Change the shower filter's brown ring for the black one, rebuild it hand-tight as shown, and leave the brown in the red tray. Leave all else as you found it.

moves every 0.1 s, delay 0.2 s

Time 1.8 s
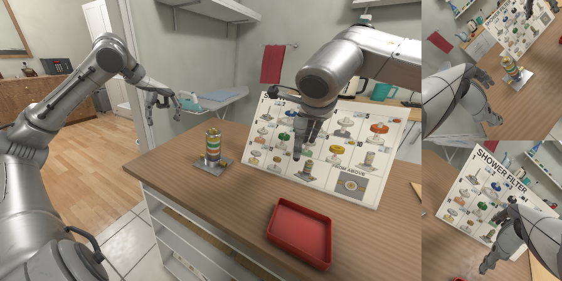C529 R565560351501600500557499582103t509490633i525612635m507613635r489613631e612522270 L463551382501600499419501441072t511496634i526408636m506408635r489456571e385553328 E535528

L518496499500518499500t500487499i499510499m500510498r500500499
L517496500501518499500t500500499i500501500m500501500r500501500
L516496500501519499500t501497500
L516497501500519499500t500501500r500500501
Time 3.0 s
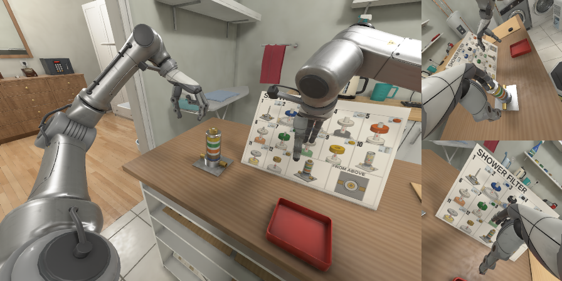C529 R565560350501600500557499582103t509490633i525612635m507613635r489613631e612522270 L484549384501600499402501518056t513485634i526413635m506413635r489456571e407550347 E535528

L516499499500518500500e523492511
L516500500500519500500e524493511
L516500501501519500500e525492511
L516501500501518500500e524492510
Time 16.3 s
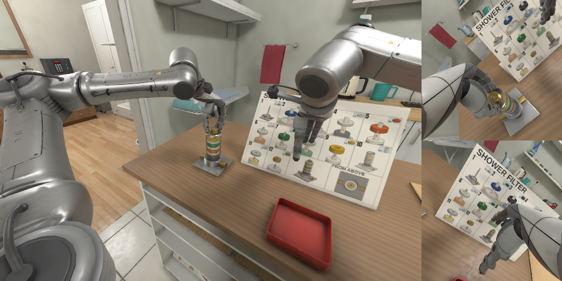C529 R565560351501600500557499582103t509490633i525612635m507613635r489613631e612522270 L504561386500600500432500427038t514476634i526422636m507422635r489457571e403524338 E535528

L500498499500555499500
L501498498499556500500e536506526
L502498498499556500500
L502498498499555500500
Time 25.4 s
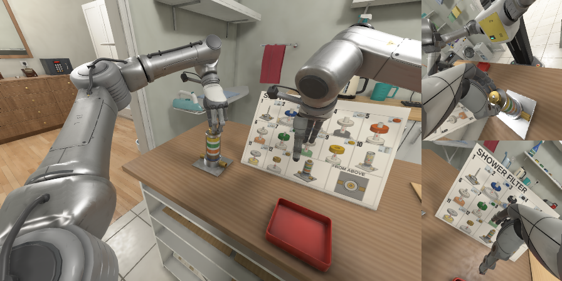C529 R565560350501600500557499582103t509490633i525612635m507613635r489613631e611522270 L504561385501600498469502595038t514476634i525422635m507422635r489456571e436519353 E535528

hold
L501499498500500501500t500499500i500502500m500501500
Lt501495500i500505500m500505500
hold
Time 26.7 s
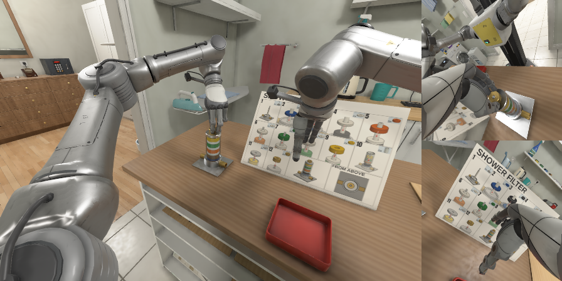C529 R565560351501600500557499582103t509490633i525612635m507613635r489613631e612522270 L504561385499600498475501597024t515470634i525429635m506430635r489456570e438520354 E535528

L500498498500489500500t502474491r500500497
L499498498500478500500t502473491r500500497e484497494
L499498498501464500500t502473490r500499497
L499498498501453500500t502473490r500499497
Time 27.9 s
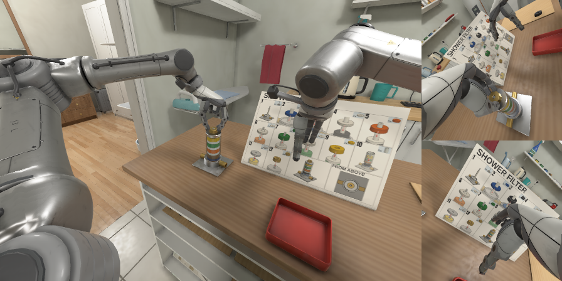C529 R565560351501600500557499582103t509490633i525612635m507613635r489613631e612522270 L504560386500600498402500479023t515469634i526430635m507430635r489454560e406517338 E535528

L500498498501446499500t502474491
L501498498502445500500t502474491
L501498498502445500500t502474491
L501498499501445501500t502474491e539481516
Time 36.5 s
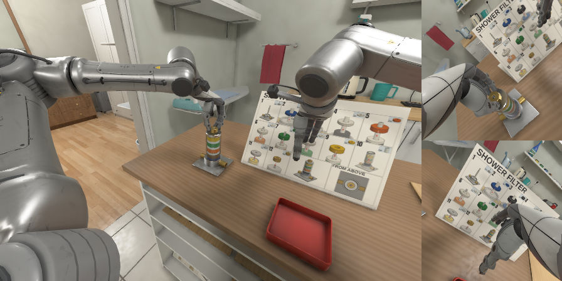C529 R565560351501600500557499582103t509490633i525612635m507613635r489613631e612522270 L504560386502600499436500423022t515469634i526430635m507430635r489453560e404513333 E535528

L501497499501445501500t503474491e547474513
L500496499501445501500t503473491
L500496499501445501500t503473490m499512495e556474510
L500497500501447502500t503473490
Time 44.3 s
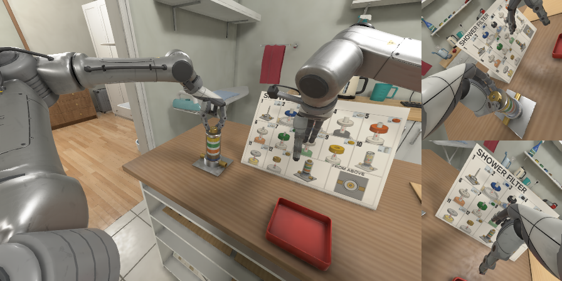C529 R565560351501600500557499582103t509490633i525612635m507613635r489613631e612522270 L504560386501600498412500452022t515469634i527430635m507431636r489454560e404513333 E535528

L501497498501445500500t501473490e530480511
L501497499501445500500t501473490
L501497499500446501500t501473490
L501497499500446501500t501473490e554472511
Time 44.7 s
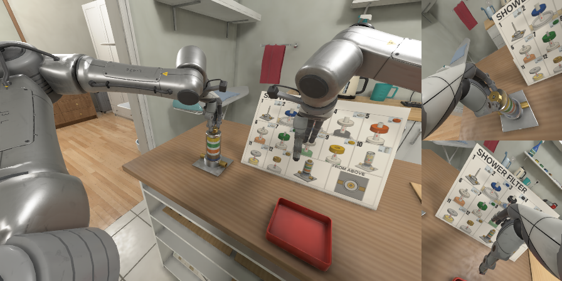C529 R565560351501600500557499582103t509490633i525612635m507613635r489613631e612522270 L504560386503600500470501404022t515469634i527430635m507431636r489454560e409509335 E535528

L501497499500446502500t501473490
L501497499500447502500t501472490i497512496m500512495
L501497499500456502500t501472490
L501497499500468502500t501472490e537489503
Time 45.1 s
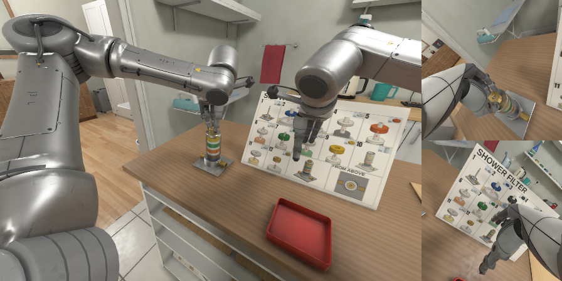C529 R565560351501600500557499582103t509490633i525612635m507613635r489613631e612522270 L503560386502600501545500411022t515470634i527431635m507431635r489454560e427499339 E535528

L501497499500482501500t501472490
Lt501472490
Lt501472490
Lt501472490
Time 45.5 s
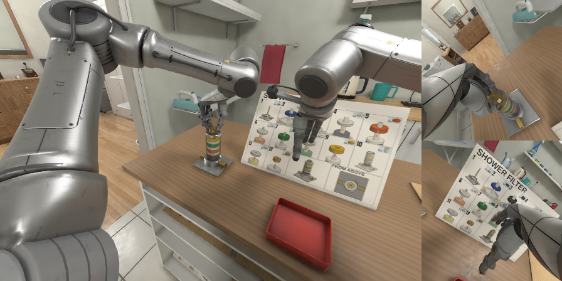C529 R565560351501600500557499582103t509490633i525612635m507613635r489613631e611522270 L503560386500600502581501441023t515470634i526431635m507431635r489454560e441495341 E535528

Lt501478493i498509497m500509496
Lt500493498i499503499m500503499
Lt500501500i500499500m500499500
hold
Li500499500m500499500
Lt500500499i500499500
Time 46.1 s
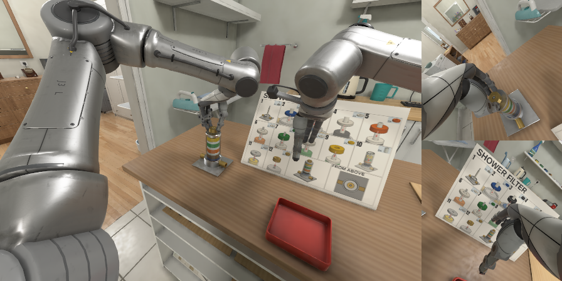C529 R565560351501600500557499582103t509490633i525612635m507613635r489613631e612522270 L503560386500600502582501442025t515471634i526430635m507430636r489454560e441494341 E535528

Lt500502500i500497500m500498500
Lt499506500i500494500m500493499r500501503
Lt499505500i500494500m500492499r500502506
Lt500502500m500495499r500503507
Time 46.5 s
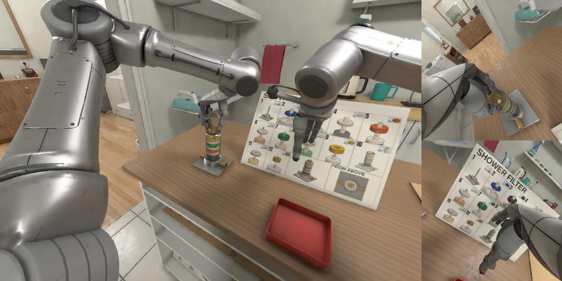C529 R565560351501600500557499582103t509490633i525612635m507613635r489613631e611522270 L503560386500600502581501442029t515473634i526428635m507427636r489454560e441494341 E535528

Lm500499500r500502507
hold
Lr500500503
Lm500501500
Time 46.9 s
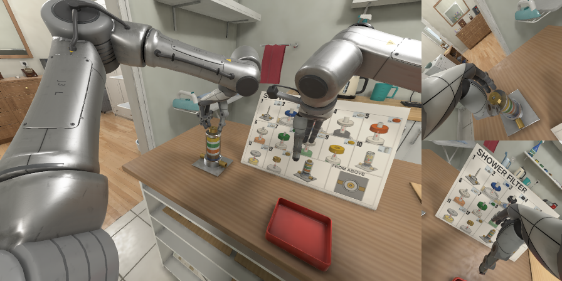C529 R565560351501600500557499582103t509490633i525612635m507613635r489613631e611522270 L503560386500600502581501442038t514477634i526423635m507421635r489457569e441494341 E535528

Lr500500501
L500499498500502500500
L500499498500511500500
L500499498500522500500
L499499499500536500500
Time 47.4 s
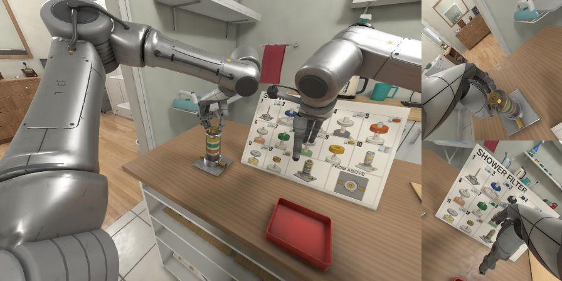C529 R565560351501600500557499582103t509490633i525612635m507613635r489613631e611522270 L503560386500600502580501440038t514476634i526423635m507422635r489457571e441494340 E535528

L499499499500547500500e456517496
L499499498500553499500
L500498498500554499500
L500499498500554499500e453525489
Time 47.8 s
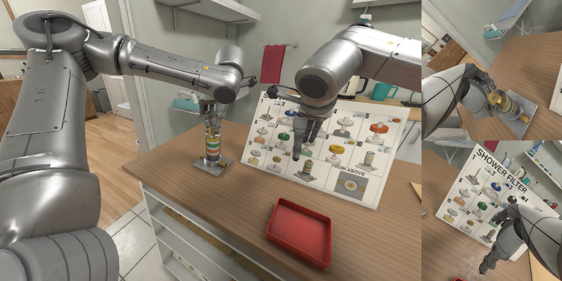C529 R565560351501600500557499582103t509490633i525612635m507613635r489613631e611522270 L503560386500600501537501407037t514476634i526423635m507422635r489457571e429499340 E535528

L500499499500555499500
L500498498500555498500
L499499499500554498500
L499499499500554498500
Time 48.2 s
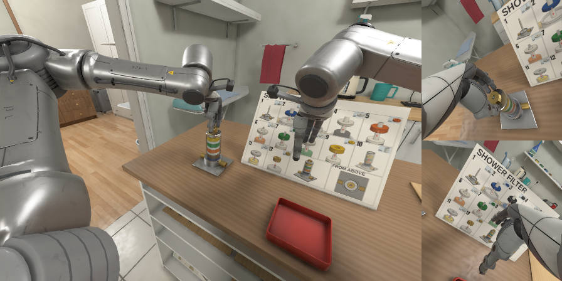C529 R565560351501600500557499582103t509490633i525612635m507613635r489613631e612522270 L504560386500600500462500407037t514476634i526423635m507422635r489457571e410508335 E535528

L500499500500554499500e498502500
L500498500500554499500
L501498499500554499500
L501498499499554499500
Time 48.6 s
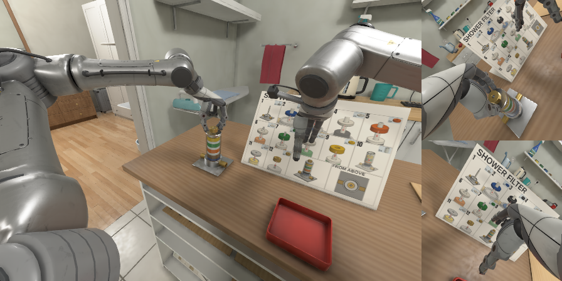C529 R565560351501600500557499582103t509490633i525612635m507613635r489613631e612522270 L504560386500600500409500459037t514476634i526423635m507422635r489457571e403514333 E535528

L501498499498555499500
L502498498498555500500e546499527
L502499498499555500500
L502498498499554500500
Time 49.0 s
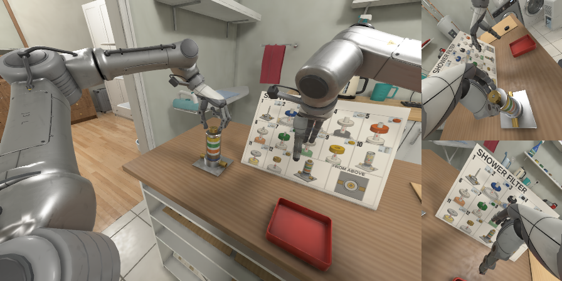C529 R565560351501600500557499582103t509490633i525612635m507613635r489613631e612522270 L504560386501600499406501534037t514476634i526423635m507422635r489457571e413513340 E535528

L501499498499553501500e554504523
L501499498499544501500
L501499497499532501500
L500499498499518502500
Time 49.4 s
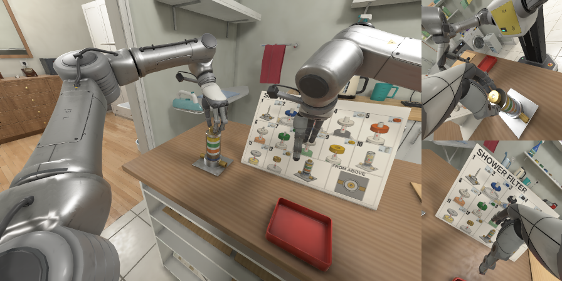C529 R565560350501600500557499582103t509490633i525612635m507613635r489613631e612521270 L504560385501600499454501589037t514476634i526423635m507422635r489457571e431514349 E535528

L500498498
hold
hold
L500499498500500500500t500499500i500502500m500501500
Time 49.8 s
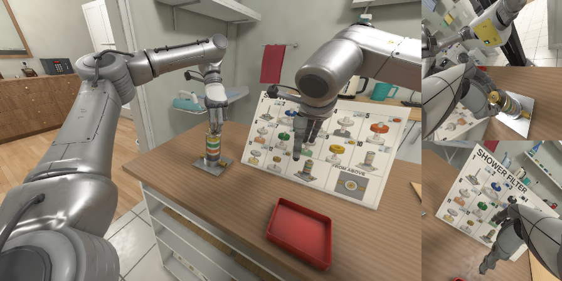C529 R565560350501600500557499582103t509490633i525612635m507613635r489613631e611521270 L504560385499600498475501597037t514476634i526423635m507422635r489457571e439515352 E535528

Lt501496500i500505500m500505500
hold
Lt501496500i500505500m500505500
Lt501497500i500505500m500505500
Lt501497500i500505500m500505500
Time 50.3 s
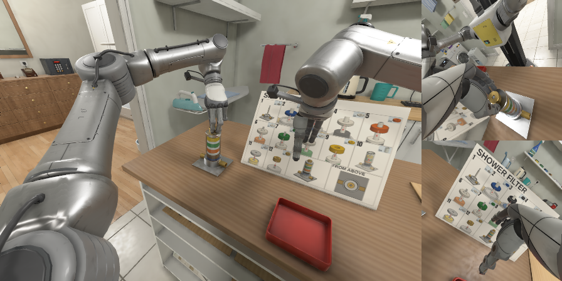C529 R565560351501600500557499582103t509490633i525612635m507613635r489613631e612521270 L504560385499600498475501597031t515473634i526427635m507426635r489457571e439515352 E535528

Lt500496499i499502499m500502499
Lt501485496i498507498m500506497r500499498
Lt502475492i498511496m499511495r500500497
Lt502473491i498513496m499513495r500500497
Lt502474491i498515495m499514494r500500497
L500499498500498500500t502474492m500513495r500500497
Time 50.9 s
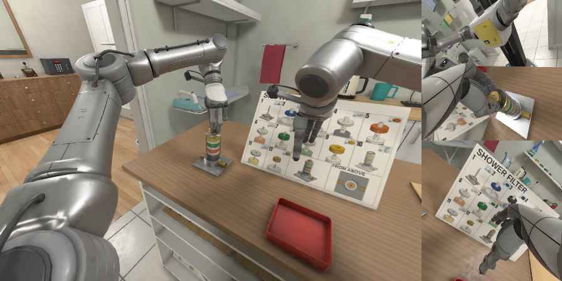C529 R565560351501600500557499582103t509490633i525612635m507613635r489613631e612521270 L504560385499600498475502597025t515470634i526429635m507429635r489456569e439515352 E535528

L500498498500489500500t502474491r500500497
L500498498501478500500t502474491i498514496r500499497e485497495
L500499498501464500500t502474491r500499497
L500498499500452500500t502474491r500499497e461495484
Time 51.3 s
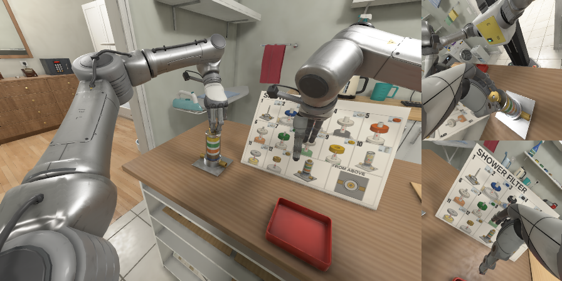C529 R565560350501600500557499582103t509490633i525612635m507613635r489613631e611521270 L504560385499600498466502594024t515470634i526430635m507429635r489457565e438515352 E535528

L500499499500446499500t502474491r500499497
L500499499501445499500t502474491
L500498499501445499500t502474491r500499499e457498475
L500498499501445499500t502474491r500498499
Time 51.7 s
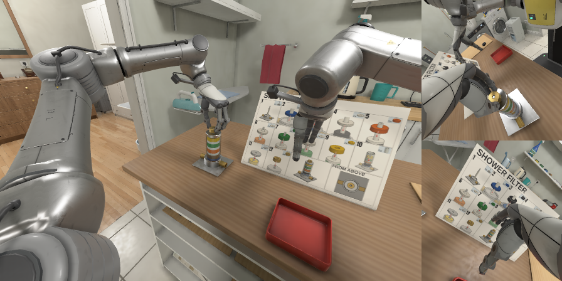C529 R565560351501600500557499582103t509490633i525612635m507613635r489613631e612522270 L504560385499600498415500553023t515470634i526430635m507430635r489455561e423513346 E535528

L500498498501446499500t502474491
L500498499501446499500t502474491
L500498499501446499500t502474491e486500488
L501498498501446499500t502474491
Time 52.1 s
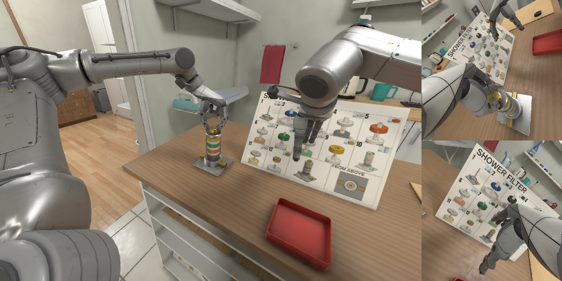C529 R565560351501600500557499582103t509490633i525612635m507613635r489613631e612522270 L504560386500600498402500479023t515469634i527430635m507430635r489453560e407513336 E535528

L501498498502446499500t502474491
L501498499501445500500t502474491
L501498499501446500500t502474491e530479510
L501498499501446500500t502474491
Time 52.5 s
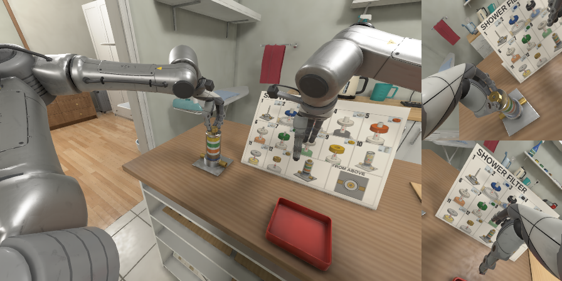C529 R565560351501600500557499582103t509490633i525612635m507613635r489613631e612522270 L504560386502600500444501417023t515470634i527430635m507430635r489453560e404512333 E535528

L501498499501445501500t502473491
L501498499500445501500t502473491e555472511
L501498499500446502500t502473491
L500497499500447502500t502473491
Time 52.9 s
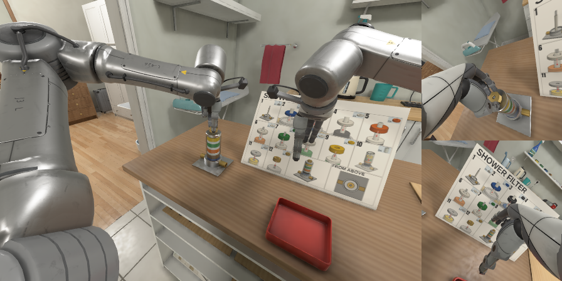C529 R565560351501600500557499582103t509490633i525612635m507613635r489613631e612522270 L503560386502600501518501402023t515470634i527431635m507431635r489453560e417503337 E535528

L500497499500456502500t502473491e548484505
L500497499500468501500t502473491
L500497499500482501500t502473491
L500498499t502473491
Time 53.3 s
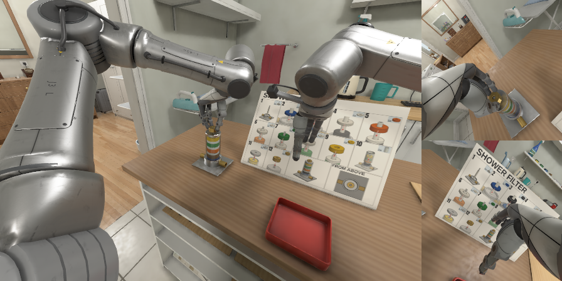C529 R565560351501600500557499582103t509490633i525612635m507613635r489613631e611521270 L503559386501600502571501430023t515470634i526431635m507431635r489453560e437495340 E535528

Lt502473491
Lt501473491
Lt501479494i498509497m500508497
Lt499499500i500499500m500502499
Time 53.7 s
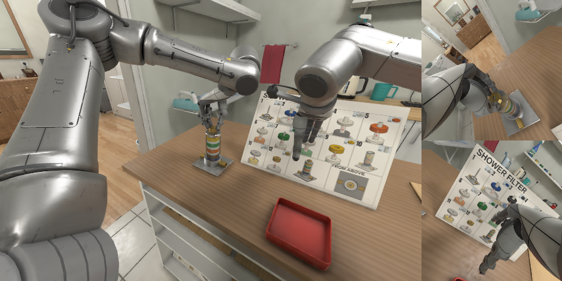C529 R565560351501600500557499582103t509490633i525612635m507613635r489613631e611521270 L503559386500600502582501442021t515469634i526432635m507432634r489453560e441493340 E535528

Lt499507501i501495501m500499500
Lt499507501m500498500
Lt499508501i501495501
Lm500498500
Lt498510501i500496500m500496500
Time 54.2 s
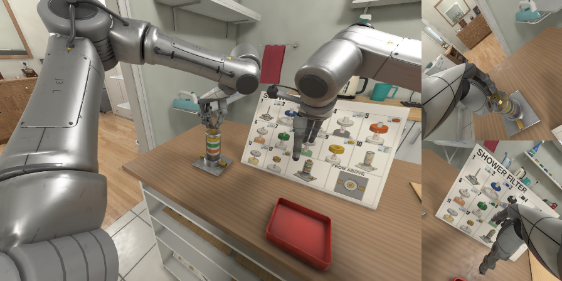C529 R565560351501600500557499582103t509490633i525612635m507613635r489613631e611522270 L503558386500600503582501442017t516465632i526432635m507431634r489453560e442493340 E535528

Lt497515502i500492501m500493501r500502503
Lt496521502i500489501m500490501r500501505
Lt496526502i499488501m500488501r500501506
Lt496522500i499488500m500488500r500501506
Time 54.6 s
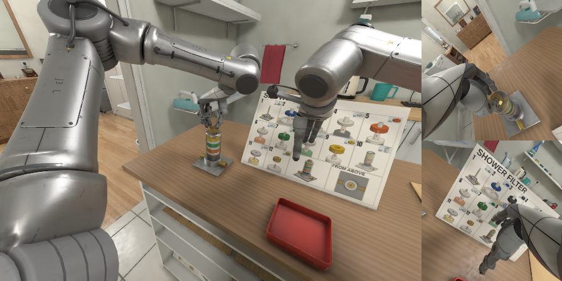C529 R565560351501600500557499582103t509490633i525612635m507613635r489613631e612522270 L503558387500600503582501442022t516466632i526429635m507428634r489453560e442493340 E535528

Lt499507500i499490500m500490500r500501505
Lt500499500r500502504
Lr500501503
Lt501497500
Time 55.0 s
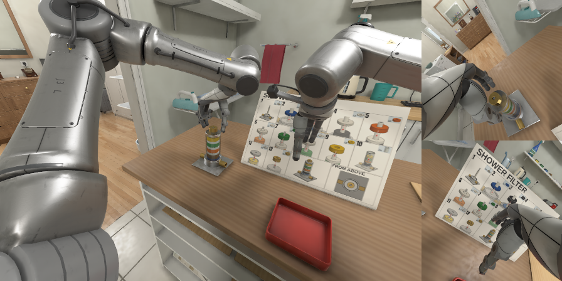C529 R565560351501600500557499582103t509490633i525612635m507613635r489613631e611521270 L503559386500600502582501442063t511493634i525414636m507414635r489455567e442493340 E535528

hold
hold
L501499498500511500500
L500500498500524500500
L499500498500538500500e466511498
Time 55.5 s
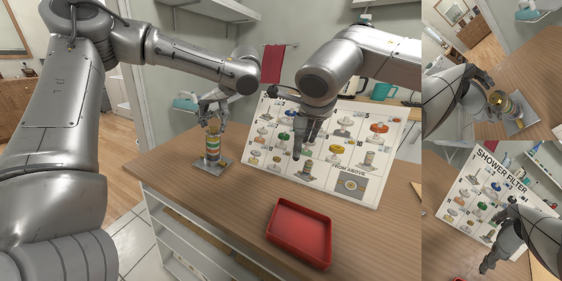C529 R565560351501600500557499582103t509490633i525612635m507613635r489613631e611521270 L503559386500600502581501442064t512490634i525410636m507410635r489456571e442493340 E535528

L499500498500548499500
L499500498500554499500
L499501498500556499500e448527492
L500500499500556499500
